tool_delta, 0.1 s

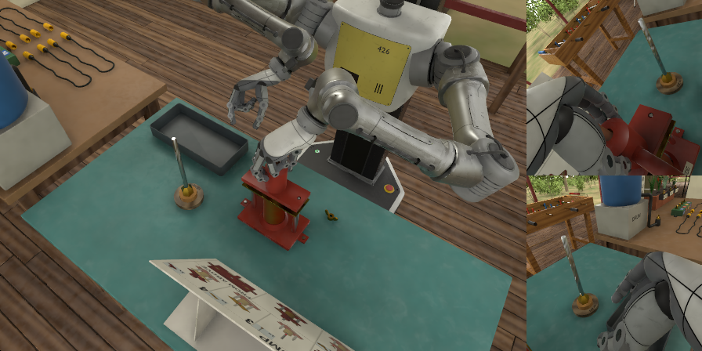R -43 677 705, -17 79 -59, -96 0 27, 27, tips 14 20 135, 16 81 135, 7 47 80, -11 43 71. L 35 654 524, 0 100 0, 93 0 36, 43, tips 14 -20 134, 26 -79 136, 6 -80 135, -11 -46 60. Base. Camera 878, 1 79 61, 100 -1 0

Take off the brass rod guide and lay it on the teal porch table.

R500500499500500500501t500500500i500499499m500500501r500500500 L500500461500500500486t503464489i498519496m500517495r500500500 B500500500
